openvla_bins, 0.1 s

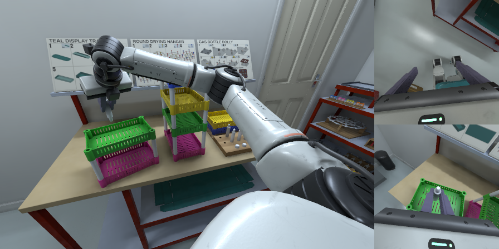R -309 -66 527, -49 38 79, 71 -35 61, 18. L -238 281 107, 0 87 50, 63 -39 67, 128. Base. Head -51 30. Camera 529, 0 -87 -50

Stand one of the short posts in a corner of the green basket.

109 126 131 129 125 126 0 128 128 128 128 128 128 255 128 128 128 128 128
